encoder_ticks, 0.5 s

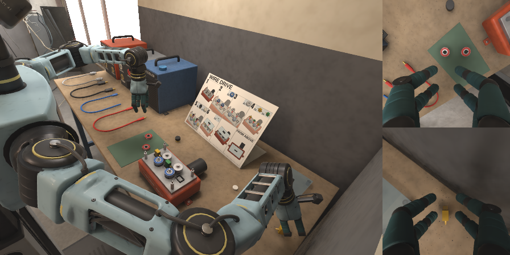R joints 72 68 -85 78 -123 66 -19, 559 -546 882, 31 -40 -87, -79 -61 0, 32, tips 19 -24 131, 19 24 131, -19 24 131, -19 -24 131. L joints 91 45 -83 110 -87 97 -65, 439 149 1002, 0 0 -100, -64 -77 0, 28, tips 19 22 131, 19 -22 131, -19 -21 131, -19 22 131. Torso joints 689. Base. Camera 92 -562 1456, 55 60 -58, 76 -65 6
2870,2825,1085,2935,647,2794,1836,32,19,-24,131,19,24,131,-19,24,131,-19,-24,131,3082,2564,1105,3303,1057,3152,1312,28,19,22,131,19,-22,131,-19,-21,131,-19,22,131,689,0,0,2048

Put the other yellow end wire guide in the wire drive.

2849,2809,1078,2918,636,2769,1853,32,19,-24,131,19,24,131,-19,25,131,-19,-25,131,3082,2564,1105,3303,1057,3152,1312,28,19,22,131,19,-23,131,-19,-21,130,-19,21,131,689,0,0,2048
